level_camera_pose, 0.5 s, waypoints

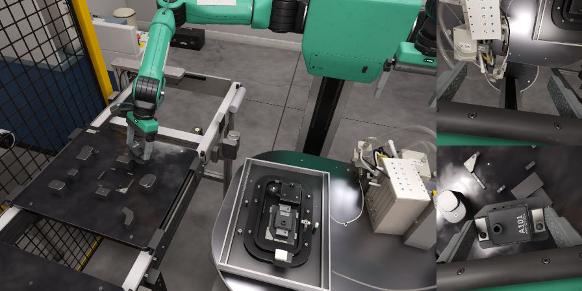R -272 697 700, -27 93 -25, -69 0 73, 93. L 442 415 586, 0 100 0, -95 0 32, 110. Camera 1681, 0 70 71, 100 1 0
R432674425473593475431500573093 L610604396500600500405500532110

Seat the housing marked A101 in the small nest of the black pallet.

R415676409483593467411500546083
